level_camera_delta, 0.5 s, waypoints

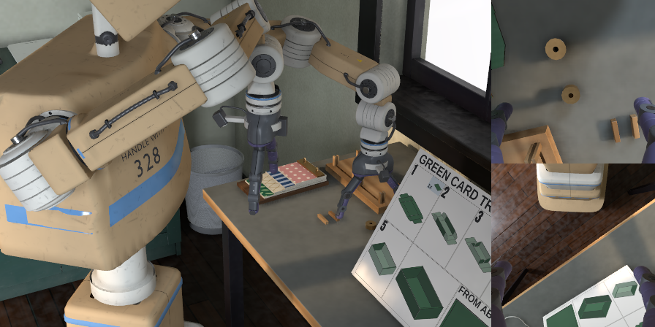R 18 702 1253, 0 100 0, 26 0 97, 126, tips 0 -74 146, 0 74 147. L 264 961 1598, 0 100 0, -98 0 -21, 126, tips 0 73 146, 0 -74 147. Base. Camera 1015, -1 46 89, 100 2 0

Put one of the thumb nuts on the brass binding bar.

R500500500500500500500 L504500500500488500474t500485500i500517500 B500500500
